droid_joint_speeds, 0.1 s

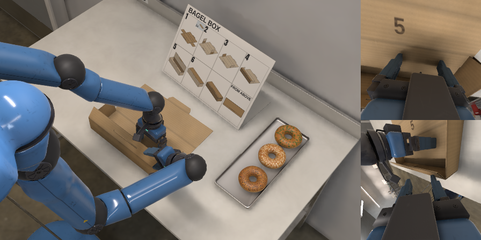R joints 18 3 88 49 -104 -10, 435 -159 121, 0 77 -64, -1 -64 -77, 50. L joints -31 51 2 5 -60 29, 510 -65 17, -13 0 -99, 0 -100 0, 94. Torso joints 811. Base. Camera -57 -720 1356, 44 39 -81, 67 -74 0

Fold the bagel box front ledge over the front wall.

[0.01, 0.05, -0.16, -0.02, 0.07, -0.09, 0.47, 0.00, -0.03, 0.07, 0.00, -0.04, 0.01, 0.00, 0.000, 0.000, 0.000, 0.00]
